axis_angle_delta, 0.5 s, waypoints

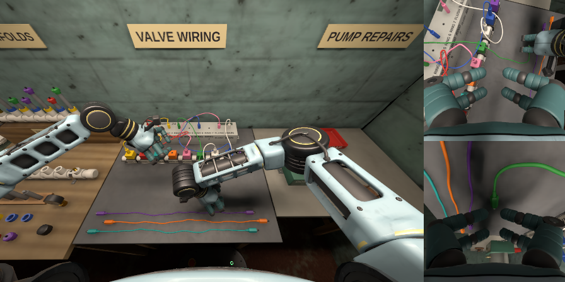R 326 -20 38, 12 -42 -90, 97 26 0, 16, tips 19 -16 109, 19 16 109, -19 16 109, -19 -16 109. L 441 155 190, 16 -57 -81, -97 -26 0, 22, tips 19 19 109, 19 -19 109, -19 -19 109, -19 19 109. Base. Head 0 49. Camera 132 2 590, 66 0 -75, 0 -100 0

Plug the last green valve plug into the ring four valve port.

right position: -0.4 0.7 -4.1; rotation: -0.28 0.14 -0.95 0.6; gripper: 1.6; thumb: 0.0 0.0 0.0; index: 0.0 0.0 0.1; middle: 0.0 0.0 0.0; ring: 0.0 0.0 0.1
left position: 0.0 0.0 0.0; gripper: 2.2; thumb: 0.0 0.0 0.0; index: 0.0 0.0 0.0; middle: 0.0 0.0 0.0; ring: 0.0 0.0 0.0
base: 0.0 0.0 0.0
